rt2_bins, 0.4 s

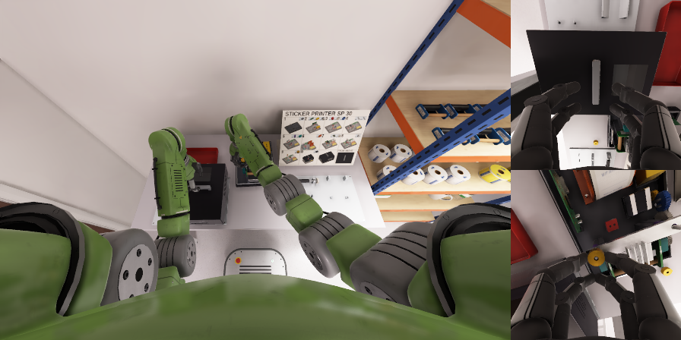R 552 67 112, 0 0 -100, -28 -96 0, 20, tips 18 -17 146, 18 19 147, -18 4 146, -18 -7 146. L 413 254 188, 0 0 -100, 100 0 0, 46, tips 18 31 147, 18 -31 146, -18 -31 147, -18 31 146. Base. Head 0 60. Camera 101 0 827, 50 0 -87, 0 -100 0

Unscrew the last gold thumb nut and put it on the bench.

0 127 124 128 128 128 182 246 128 128 128 128 128 128 128 128 128 128 128 128 128 128 128 128 128 128 161 128 128 128 128 128 128 128 128 128 128 128 128 128 128 128 128 128
